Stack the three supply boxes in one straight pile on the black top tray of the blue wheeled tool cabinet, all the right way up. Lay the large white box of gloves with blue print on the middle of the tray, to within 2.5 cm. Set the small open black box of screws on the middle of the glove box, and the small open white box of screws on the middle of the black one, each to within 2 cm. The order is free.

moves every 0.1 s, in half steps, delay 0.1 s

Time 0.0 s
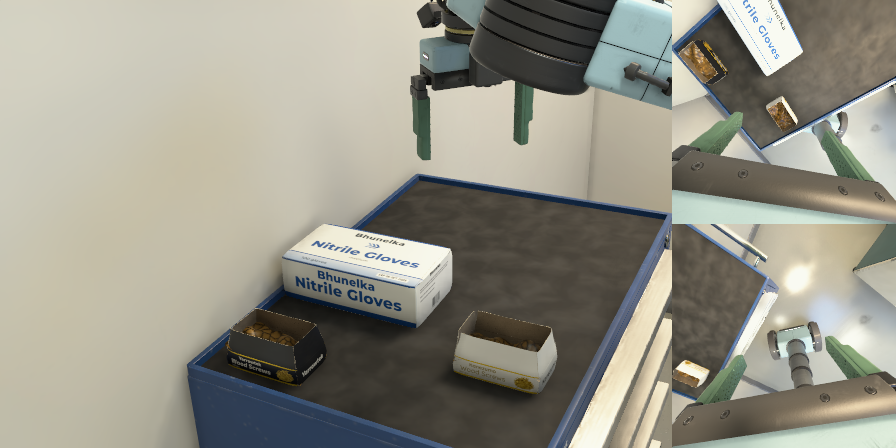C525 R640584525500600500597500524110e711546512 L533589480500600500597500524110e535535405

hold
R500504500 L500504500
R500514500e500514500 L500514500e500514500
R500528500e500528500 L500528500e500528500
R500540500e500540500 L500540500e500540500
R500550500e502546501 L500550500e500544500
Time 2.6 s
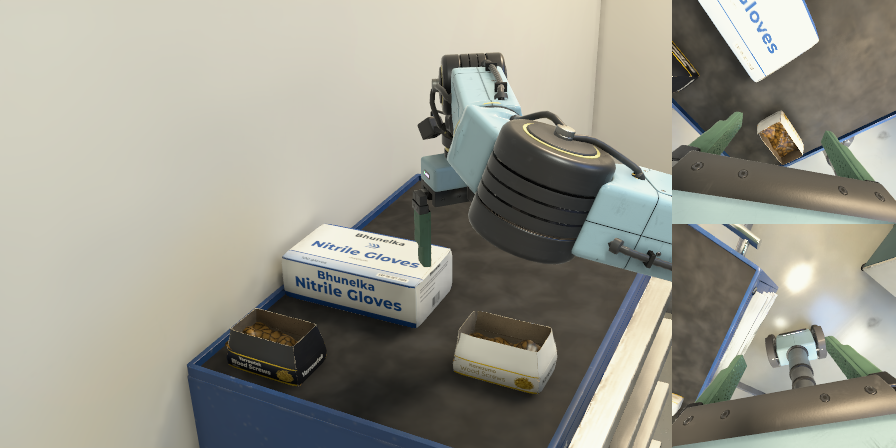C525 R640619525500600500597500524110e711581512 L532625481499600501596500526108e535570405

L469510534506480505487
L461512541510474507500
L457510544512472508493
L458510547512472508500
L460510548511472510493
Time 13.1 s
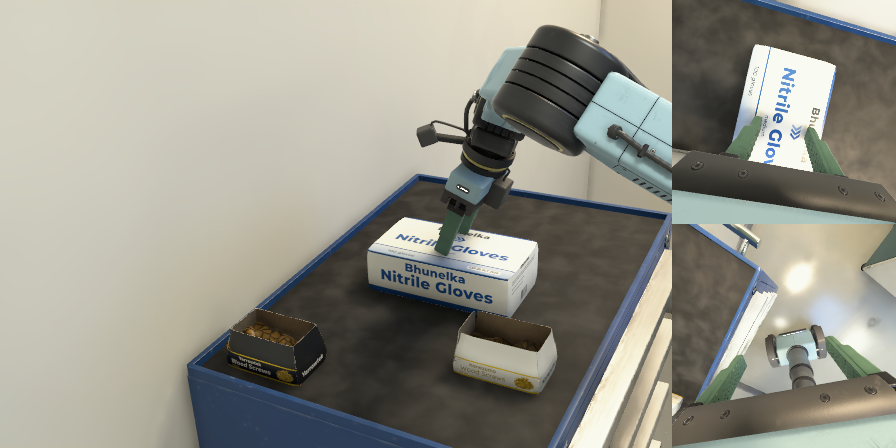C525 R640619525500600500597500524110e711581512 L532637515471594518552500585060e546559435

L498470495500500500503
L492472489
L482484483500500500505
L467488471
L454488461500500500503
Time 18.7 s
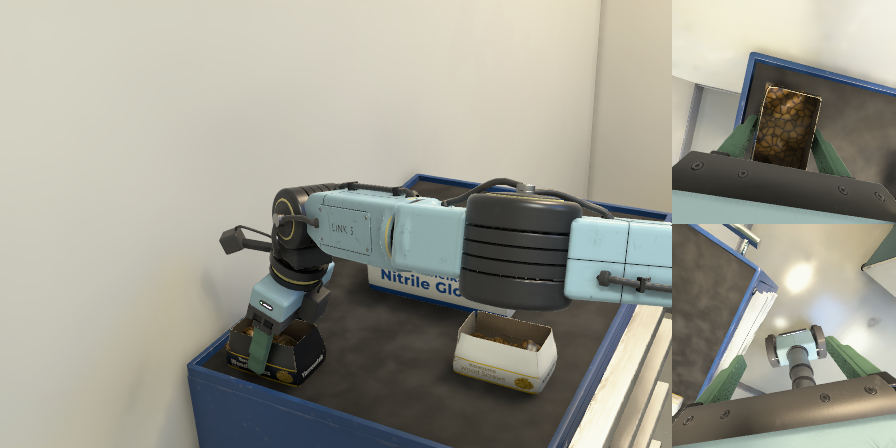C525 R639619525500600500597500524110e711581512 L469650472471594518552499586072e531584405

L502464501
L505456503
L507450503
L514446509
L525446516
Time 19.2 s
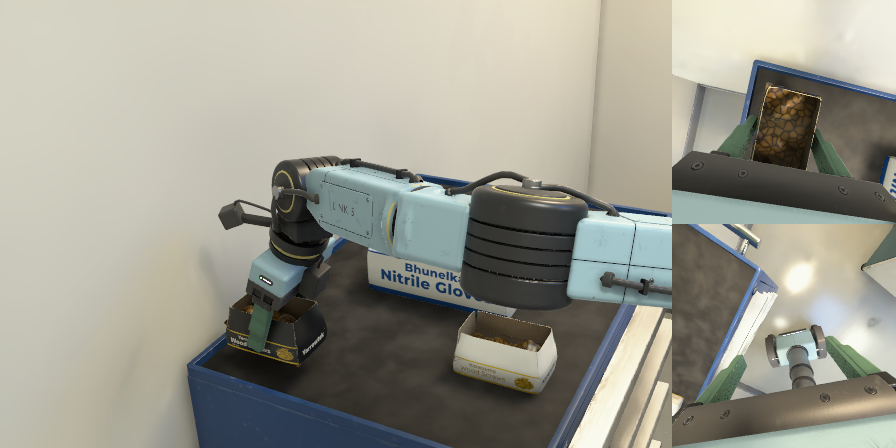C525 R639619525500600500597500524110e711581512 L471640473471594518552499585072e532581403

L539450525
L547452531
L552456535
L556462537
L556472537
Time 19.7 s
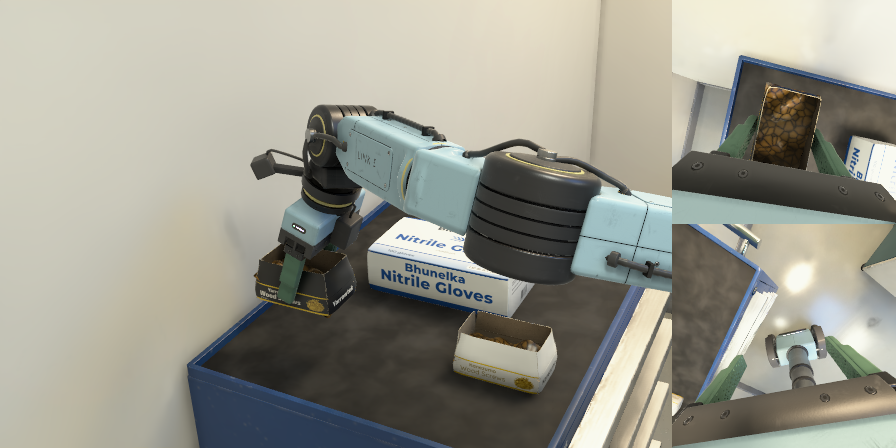C525 R639619525500600500597500524110e711581512 L483628481471594518552500586072e533574405

L554482536
L552490535
L551494537
L554494536
L556494537
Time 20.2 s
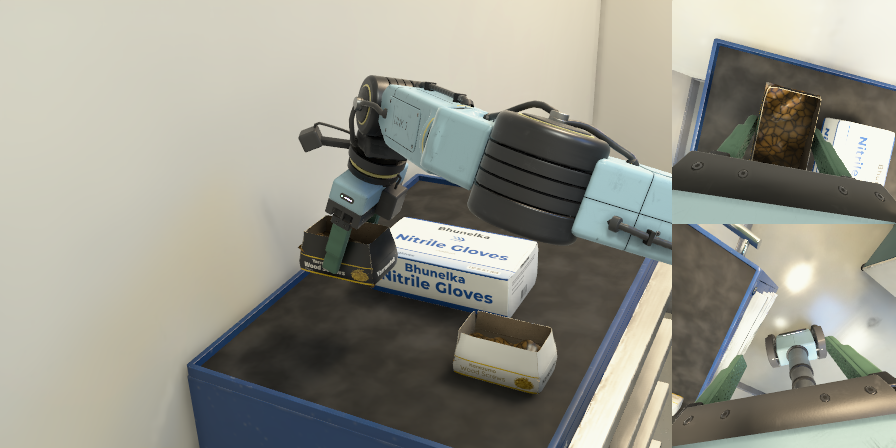C525 R639619525501600500597500524110e711581512 L497626491471594518552500586072e536568410

L556492537
L556492537
L556492537
L558496536
L558496536
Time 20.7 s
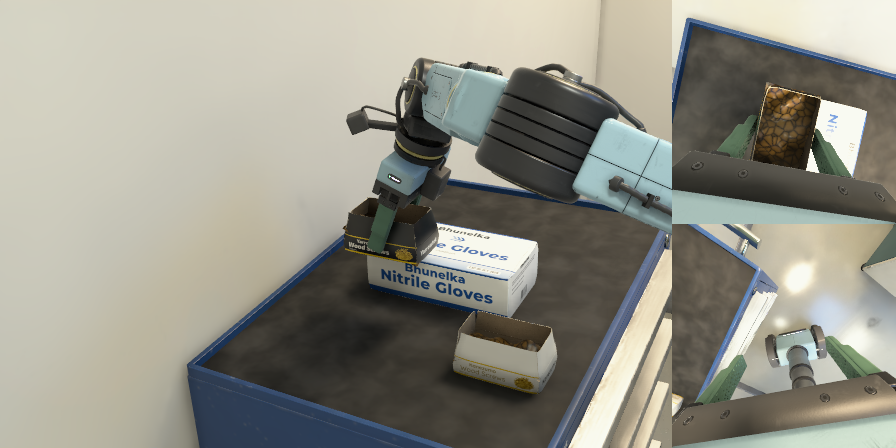C525 R639619525500600500597500524110e711581512 L512626501471594518552500586072e539562418

L556494535
L552496535
L548498534
L542506528
L537514524
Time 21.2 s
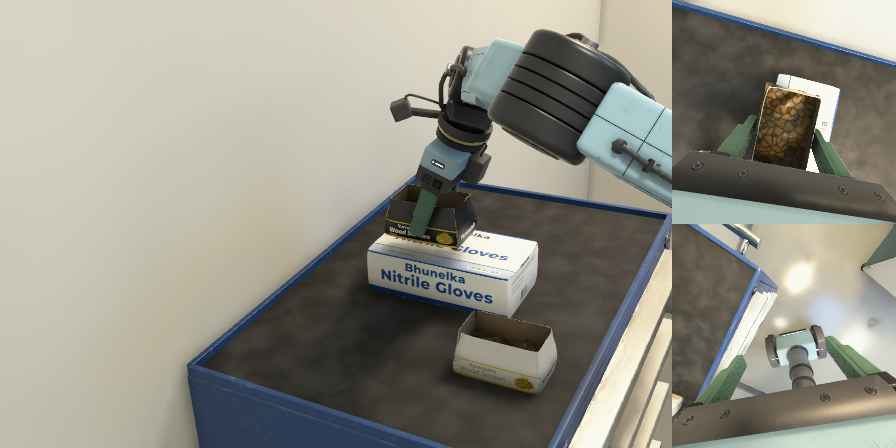C525 R640619525500600500597500524110e711581512 L525626510471594518552500586072e544557428

L528518520
L524518515
L516514512
L510508507
L505500503
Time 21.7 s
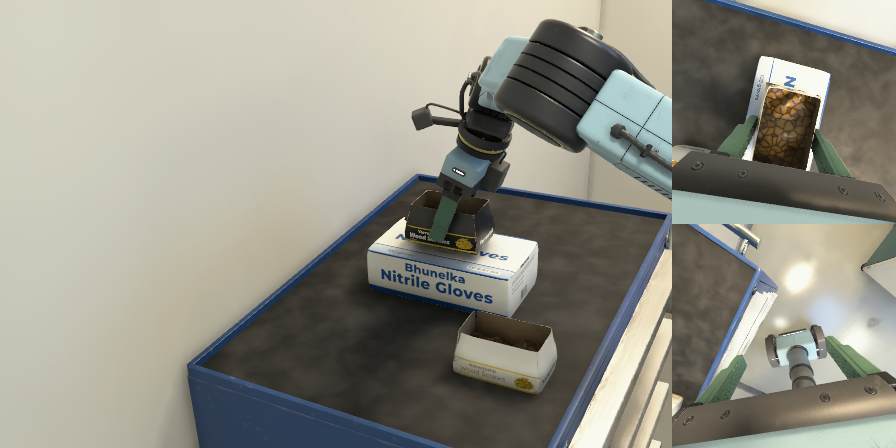C525 R640619525500600500597500524110e711581512 L531631515471594518552499585072e546557433

hold
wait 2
L501498498
L499502497
L500504496
L502504496
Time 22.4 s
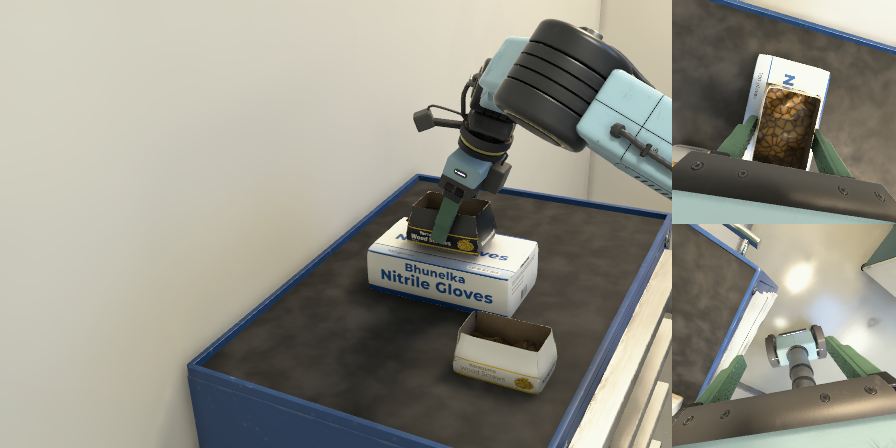C525 R640619525500600500597500524110e711581512 L531632514471594518552499586072e546558433

L501504498
L501504498
L501502498
L502500501
L502502501
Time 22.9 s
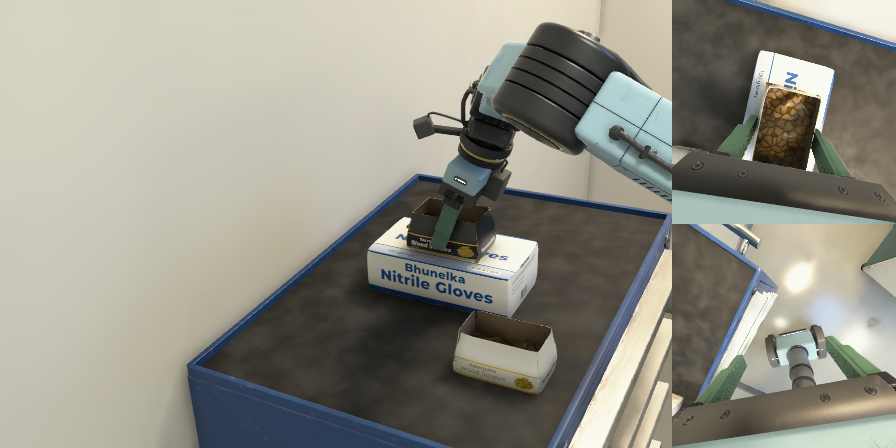C525 R639619525500600500597500524110e711581512 L531634514471594518552499586072e545558433

L502502501
L501504498
L501496498
hold
L500496500
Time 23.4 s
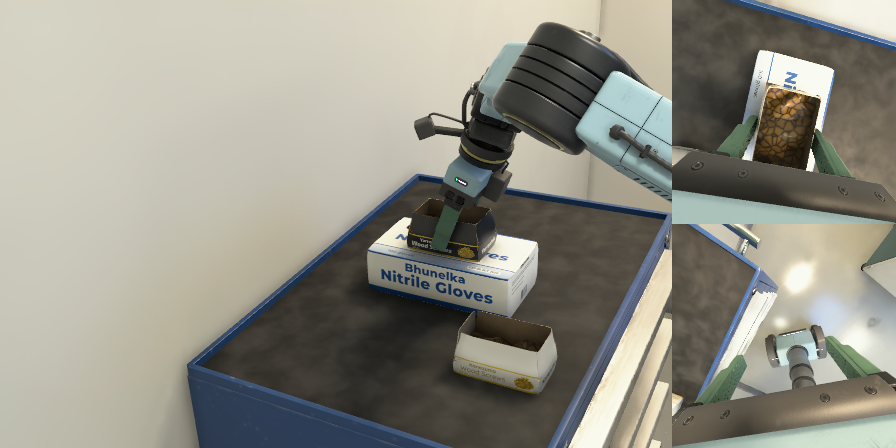C525 R640619525500600500597500524110e711581512 L531634514471594518552499585072e545558433

hold
hold
hold
L500500500
hold
L500502500
hold
hold
hold
hold
L500498500
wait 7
L500500500500500500524
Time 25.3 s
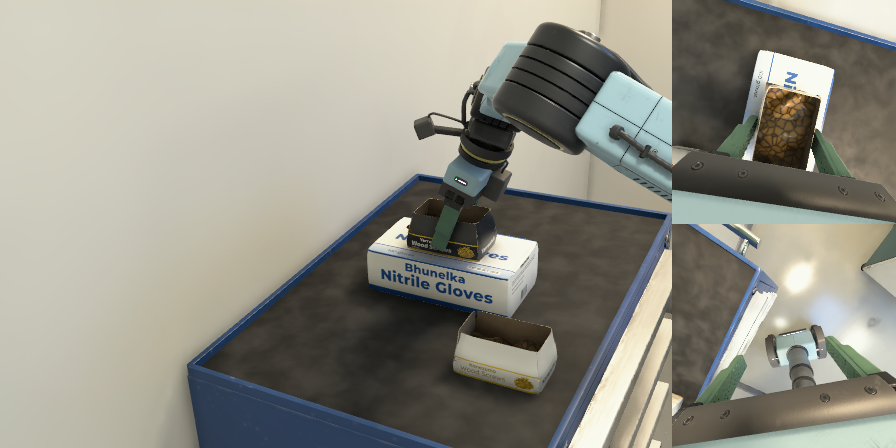C525 R640619525500600500597500524110e711581512 L531634514471594518552499585072e545558433

hold
hold
hold
L501498498
L504490497498500499500
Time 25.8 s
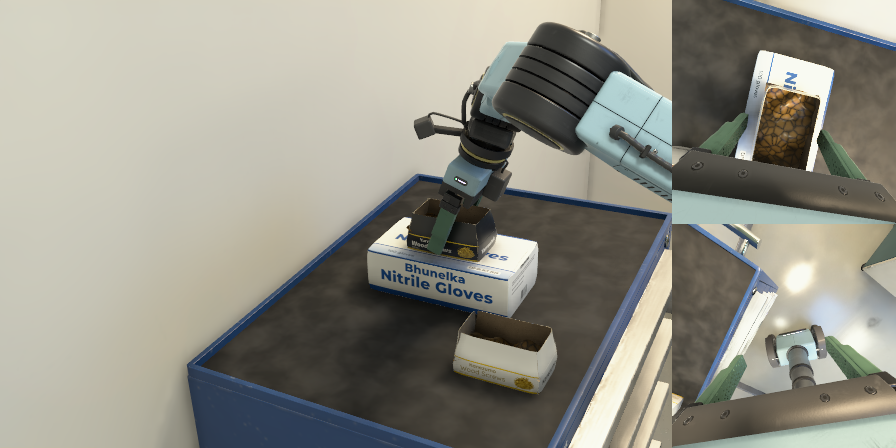C525 R640619525500600500597500524110e711581512 L531634514471594518552499586096e545558433

L504478495
L510466493499500497500
L513458491499500497505
L513452491499500497500
L513454491496500498497
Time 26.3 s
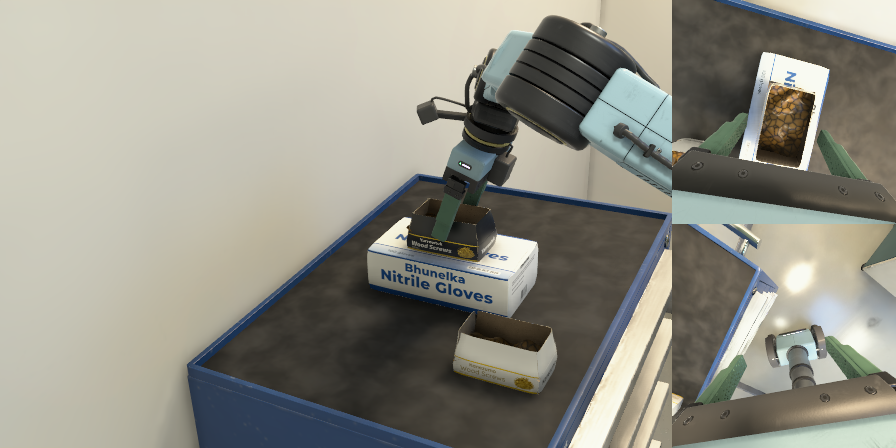C525 R640619525500600500597500524110e711581512 L533626512472594517552499585101e546555430

L511460492
L510470493499500497500
L504484495
hold
hold
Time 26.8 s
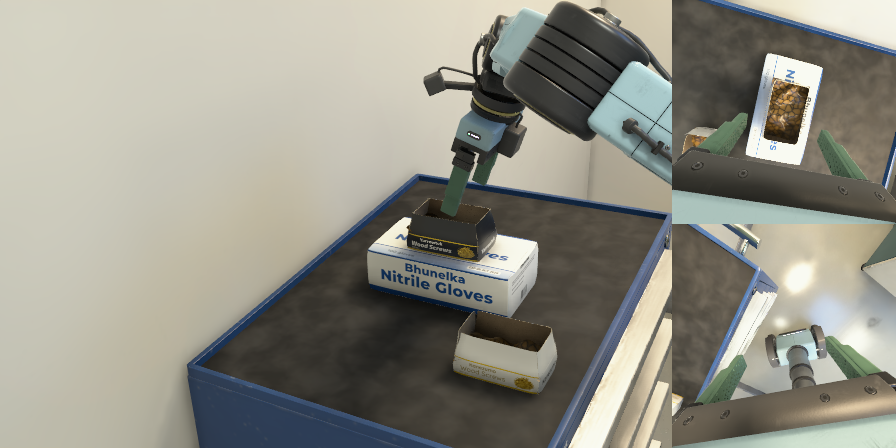C525 R640619525500600500597500524110e711581512 L536618511474595516552499585098e547553428

hold
hold
hold
L502500490
L506502478
L507500461499500497500
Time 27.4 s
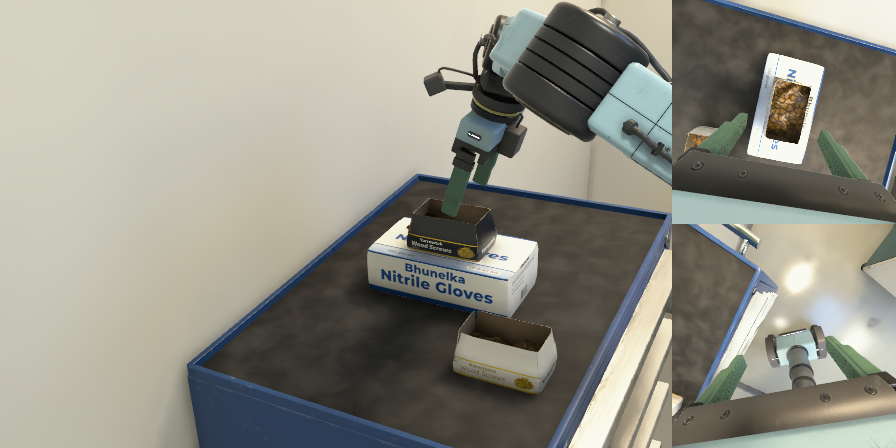C525 R640619525500600500597500524110e711581512 L536618508474595516552500585098e546553426

L507500446497500496500
L509500434495500496500
L510500427495500496500
L509502425496500494500
L509504425
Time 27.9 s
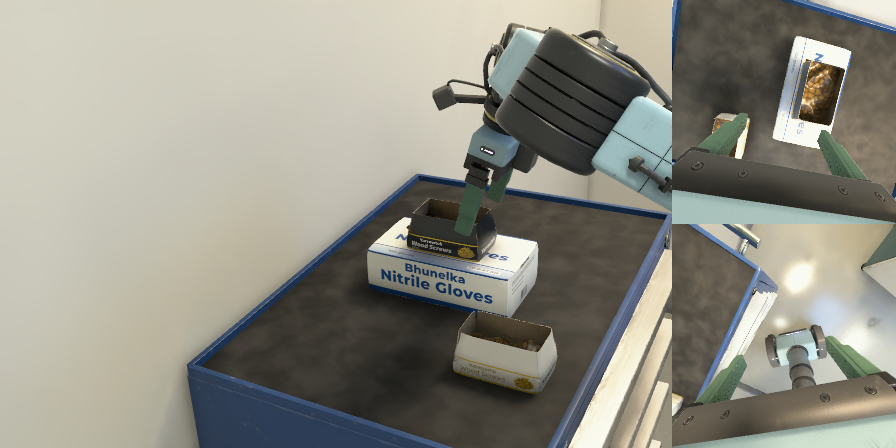C525 R640619525500600500597500524110e711581512 L538618491478597514552500585098e541556410

L509510425495500496500
L511514425495500496500
L513522424496500494500
L513530424496500494500
L510538432495500496500e488568446
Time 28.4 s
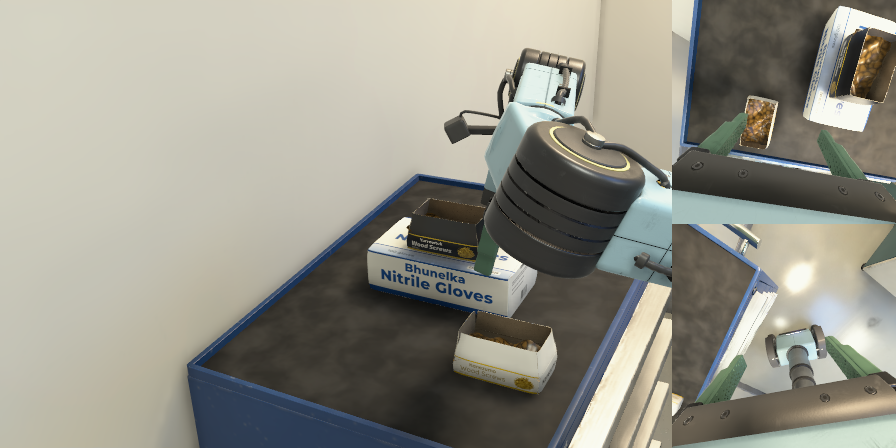C525 R640619525500600500597500524110e711581512 L542623471482598512553499585098e535573392

L507544443495500496500
L504548458495498496500
L502548472
L499540484498500499500
L497530492
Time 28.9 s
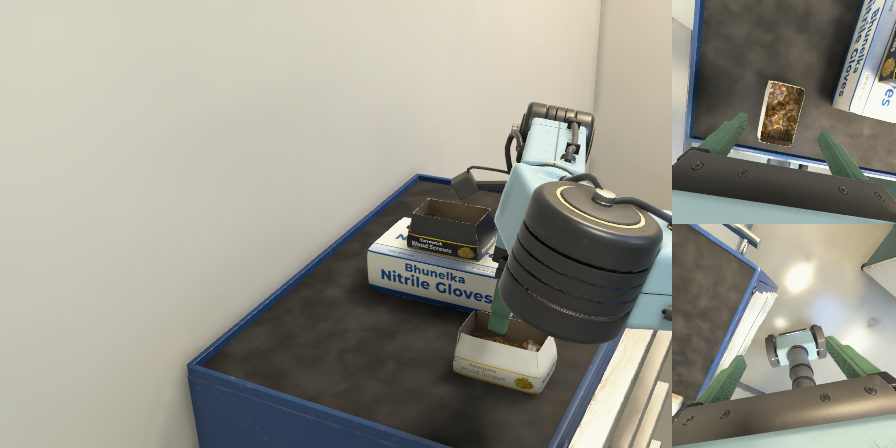C525 R640619525500600500597500524110e711581512 L543635461485598510552500585098e537574383

L497516496
hold
hold
L499508502
L497516501500500500503
L496526503
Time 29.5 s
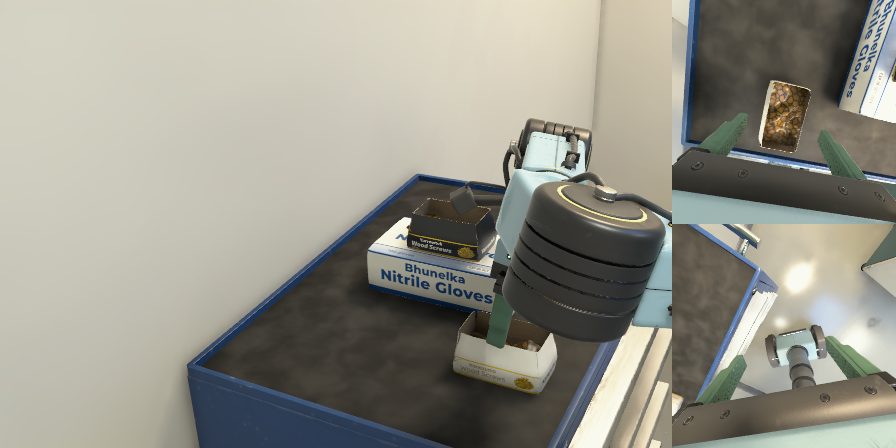C525 R640619525500600500597500524110e711581512 L542638461485598510552500585098e537575383

L496532505500500500494
L496536505
L494534504500500500497
L494534504
L495532502
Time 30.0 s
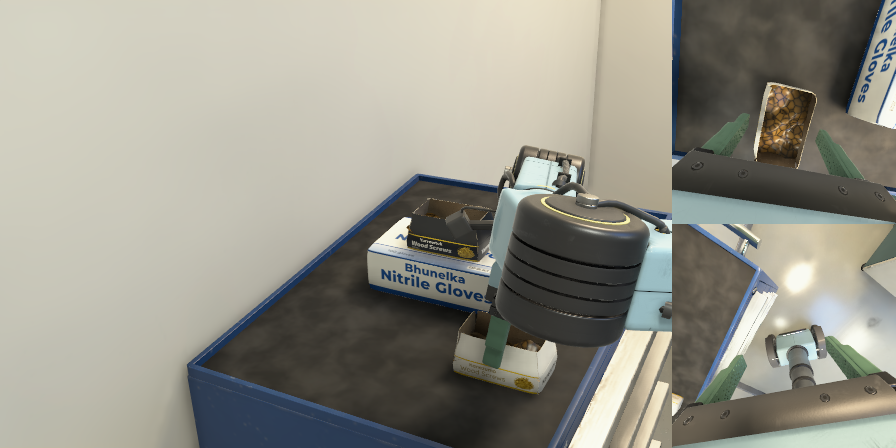C525 R640619525500600500597500524110e711581512 L541647462485598509552500585093e535578385

L495528502
L495520502
L496512500
L498504499500500500503
hold
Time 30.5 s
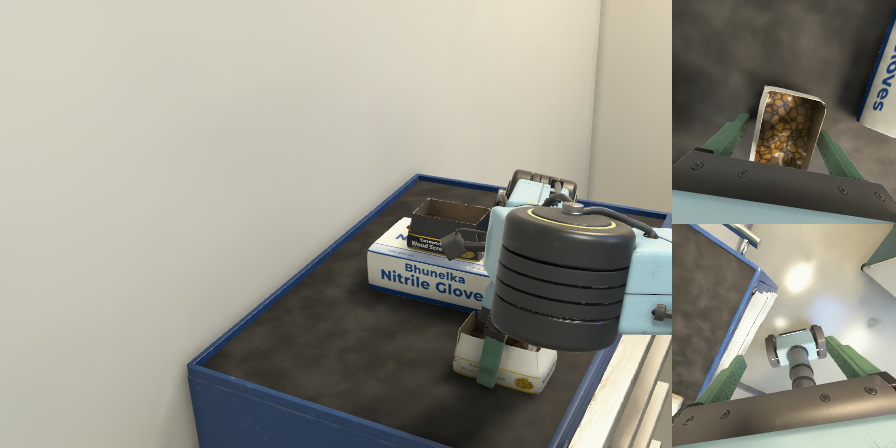C525 R640619525500600500597500524110e711581512 L539652462485598509552500585094e535579386

L500500500500500500496
hold
hold
hold
L502498501500500500493
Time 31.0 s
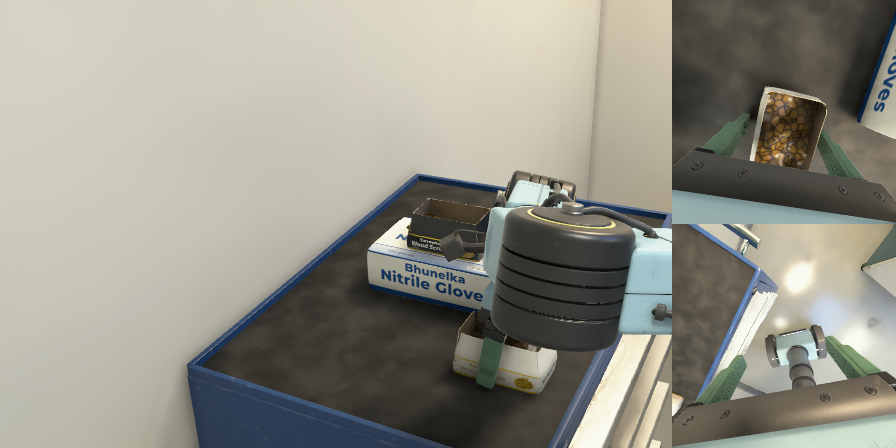C525 R640619525500600500597500524110e711581512 L539652462485598509552500585092e535579386

hold
L500500500500500500493
hold
L500500500500500500493
L500500500
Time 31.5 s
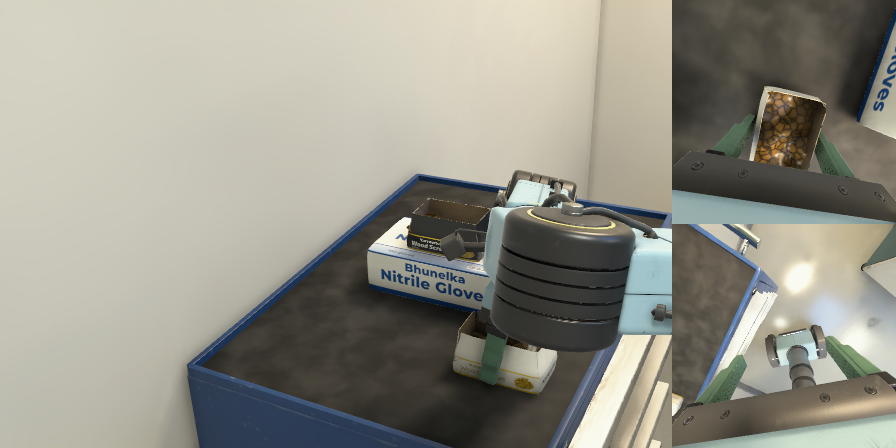C525 R640619525500600500597500524110e711581512 L540652462485598509552500585072e535579386

L500500500500500500493
hold
hold
L500500500500500500504
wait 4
L500494500
L502486501
L500472500
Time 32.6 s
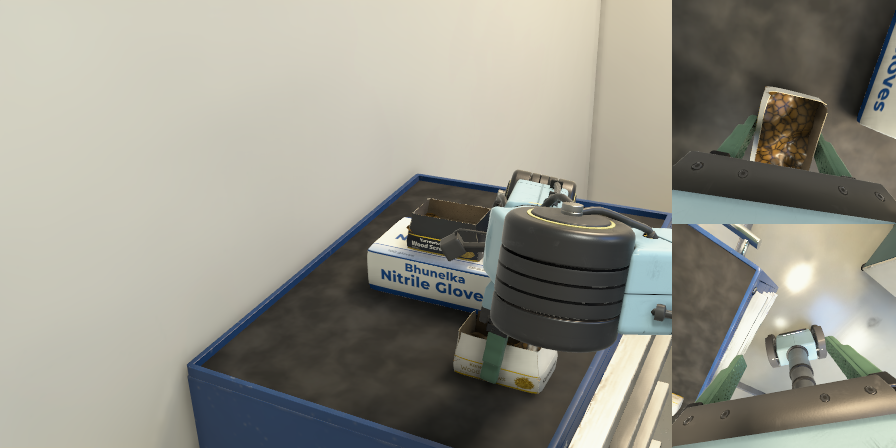C525 R639619525500600500597500524110e711581512 L540651462485598509552500585072e535579386

L501460498
L502444501
L501438503
L498434504
L497434507
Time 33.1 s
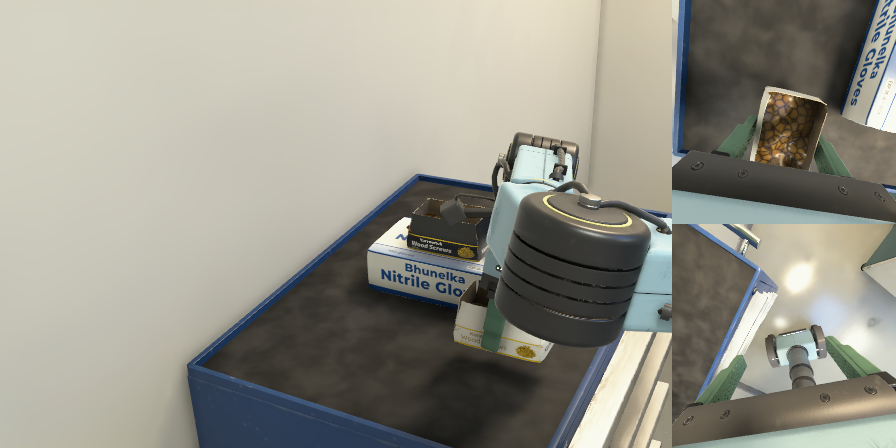C525 R640619525500600500597500524110e711581512 L540638463485598509552500585072e536576384

L496430518
L494430526
L491434533e489510539
L491440538
L492452540
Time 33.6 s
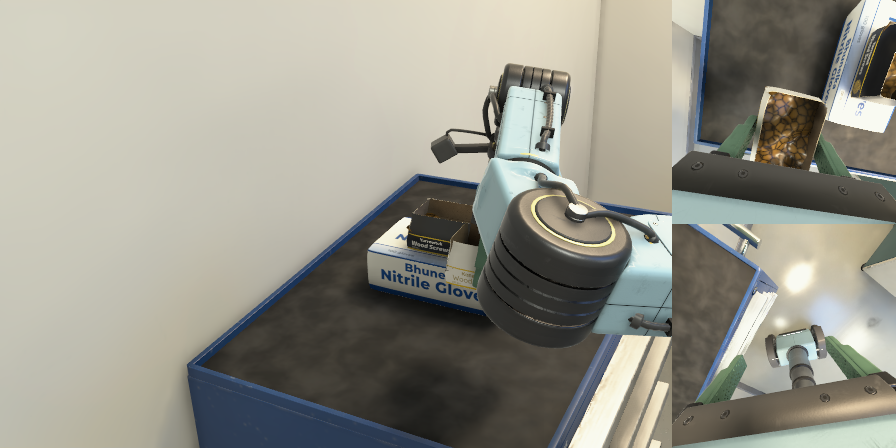C525 R639619525501600500597499524110e711581512 L537621469486599508552500585072e534577392

L492462545502500501500
L492470551
L491476558
L492478565
L494482570
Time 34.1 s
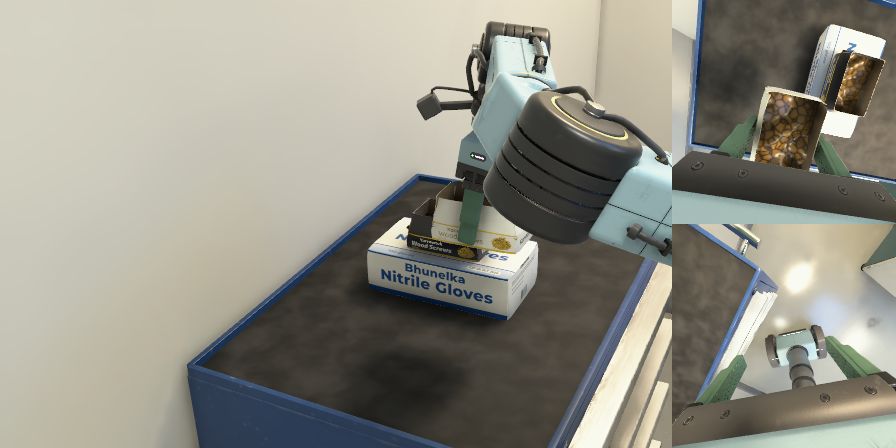C525 R640619525500600500597500524110e711581512 L535614484486599508552500585072e539561404

L495484573
L494486574
L493488572
L492492569
L494496561
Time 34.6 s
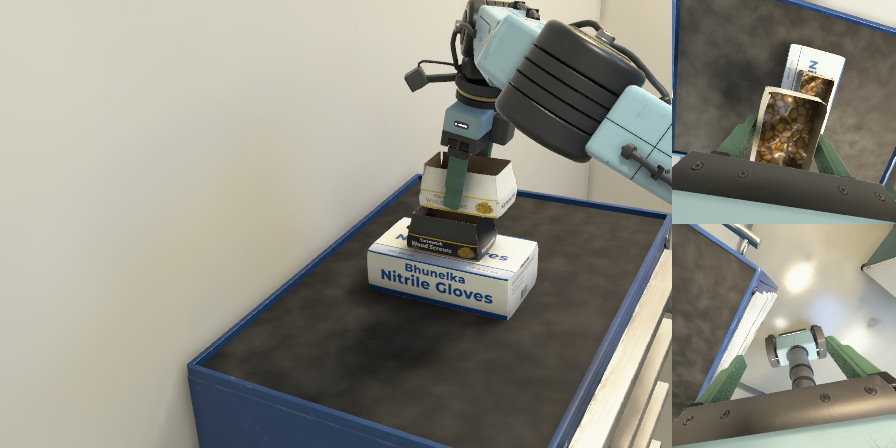C525 R640619525500600500597500524110e711581512 L533612503486599509552500585072e545554424

L495500553
L495510540
L495518529
L496518518
L498508510
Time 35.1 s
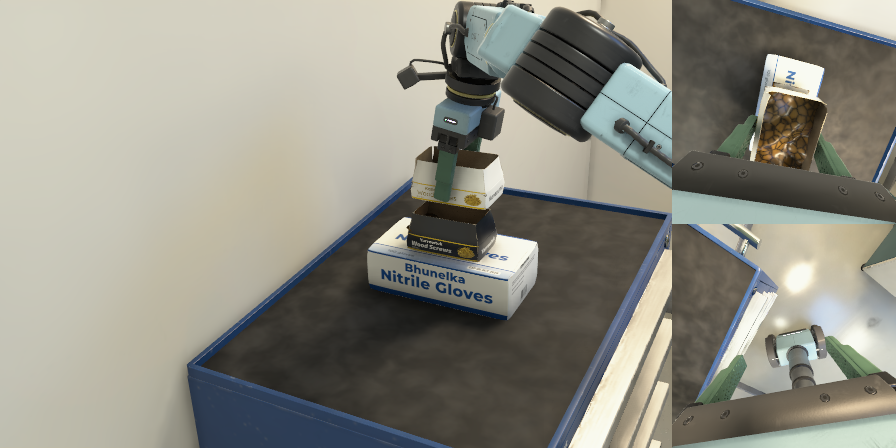C525 R639619525500600500597500524110e711581512 L532616513485599509552500585072e548555434

L500500504
hold
hold
hold
L499500497
L499504497
